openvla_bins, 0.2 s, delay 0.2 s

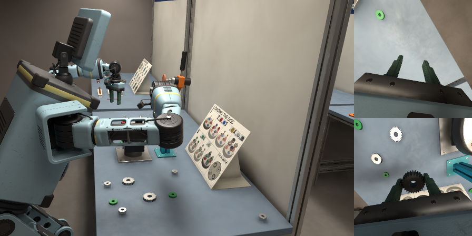R -80 75 1368, -6 95 32, -22 -32 92, 55. L -371 -99 1862, -6 94 32, -79 -25 56, 52. Base. Camera 719, 6 -95 -32

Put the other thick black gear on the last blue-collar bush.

105 112 142 128 127 128 104 128 128 128 128 128 128 120 128 128 128
